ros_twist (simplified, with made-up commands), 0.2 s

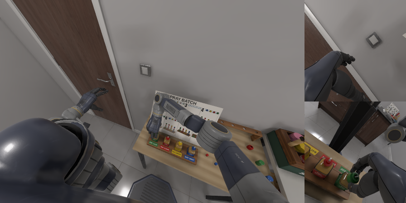R 379 123 107, -1 0 -100, -100 -2 1, 23, tips 14 26 124, 24 65 126, 6 65 126, -10 41 65, -21 39 59. L 365 453 292, 71 1 -71, -71 -1 -71, 96, tips 15 12 123, 21 -106 124, 4 -106 125, -13 -107 122, -28 -104 102. Base. Camera 106 33 731, 62 26 -74, 39 -92 0

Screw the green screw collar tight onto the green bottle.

right_twist: {linear: {x: -0.002, y: 0.003, z: -0.005}, angular: {x: 0.00, y: -0.04, z: -1.75}}
right_gripper: {position: 0.007}
right_thumb: {thumb_x: 0.004, thumb_y: 0.056, thumb_z: -0.018}
right_index: {index_x: -0.005, index_y: -0.026, index_z: -0.008}
right_middle: {middle_x: -0.005, middle_y: -0.020, middle_z: -0.008}
right_ring: {ring_x: 0.000, ring_y: 0.000, ring_z: -0.005}
right_little: {little_x: 0.003, little_y: 0.000, little_z: -0.012}
left_twist: {linear: {x: 0.000, y: 0.000, z: 0.000}, angular: {x: 0.00, y: 0.00, z: 0.00}}
left_gripper: {position: 0.096}
left_thumb: {thumb_x: 0.000, thumb_y: 0.000, thumb_z: 0.000}
left_index: {index_x: 0.000, index_y: 0.000, index_z: 0.000}
left_middle: {middle_x: 0.000, middle_y: 0.000, middle_z: 0.000}
left_ring: {ring_x: 0.000, ring_y: 0.000, ring_z: 0.000}
left_little: {little_x: 0.000, little_y: 0.000, little_z: 0.000}
cmd_vel: {linear: {x: 0.000, y: 0.000}, angular: {z: 0.00}}
